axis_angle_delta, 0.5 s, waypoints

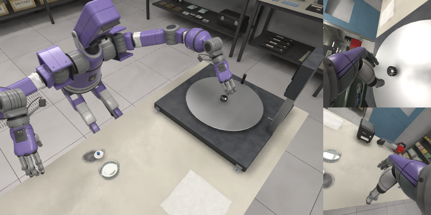R 469 -470 150, 0 0 -100, 91 -42 0, 96, tips 15 -12 123, 21 106 124, 4 106 125, -13 107 122. L 735 352 136, 37 32 -87, -71 70 -4, 52, tips 15 -13 125, 21 -80 125, 4 -81 125, -13 -80 122. Camera 1046 -463 830, -47 51 -72, 72 69 2

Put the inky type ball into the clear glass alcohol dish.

right position: 0.0 0.0 0.0
left position: 0.0 -0.4 -0.5; rotation: -0.10 0.44 -0.89 0.7; gripper: 5.5; thumb: 0.0 0.6 0.0; index: -0.1 -0.8 0.1; middle: 0.0 1.1 -0.7; ring: 0.1 0.8 -0.3
